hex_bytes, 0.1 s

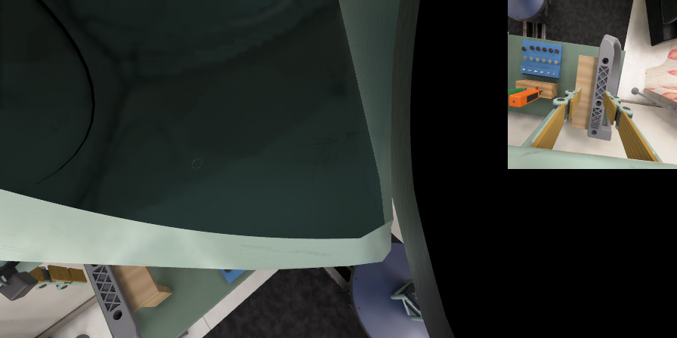R -349 533 73, 2 100 1, -78 2 -62, 58. Base. Camera 841, -1 87 50, 100 1 0

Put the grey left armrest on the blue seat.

7F583E878800800800AAF800800800
